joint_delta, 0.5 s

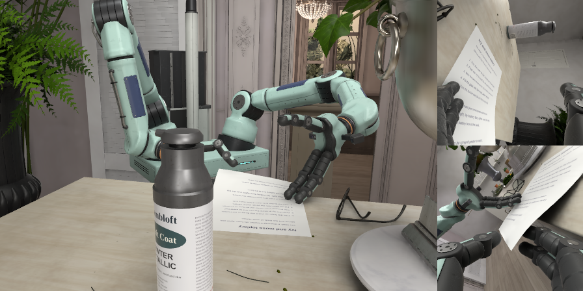R joints 13 28 -16 144 -37 -83 164, 558 -197 31, 80 57 -19, 20 -55 -81, 28, tips 0 -25 175, 15 25 177, -15 25 177. L joints 13 68 49 68 3 45 77, 753 -155 101, 12 -96 -25, 2 -25 97, 152, tips 0 92 177, 15 -91 177, -15 -90 178. Torso joints 427. Camera 1300 -670 294, -84 50 -22, 51 86 0

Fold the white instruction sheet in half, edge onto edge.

R463441491495466593513504t500497502i500502501m500502501 L500501497499499501502500t500500500i500493498m500491496
